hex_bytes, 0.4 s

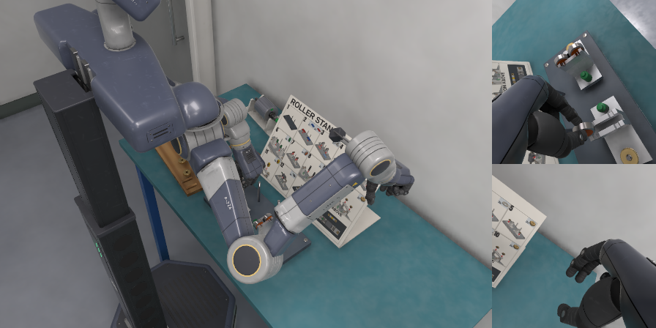R 305 763 650, 0 100 0, 79 0 61, 37, tips 15 21 124, 24 73 125, 6 73 125, -10 41 66, -22 39 60. L -10 996 894, -14 97 18, -63 -23 74, 0, tips 15 -35 125, 16 -55 126, 7 -45 63, -10 -42 56, -22 -42 51. Base. Camera 1130, 0 71 70, 100 0 0

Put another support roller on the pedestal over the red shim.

8017FC7FE8008008009CA8008008008008008008008008008008008008008008008008008158EF8047FEFFF800800800800800800800800800800800800800800800800800800
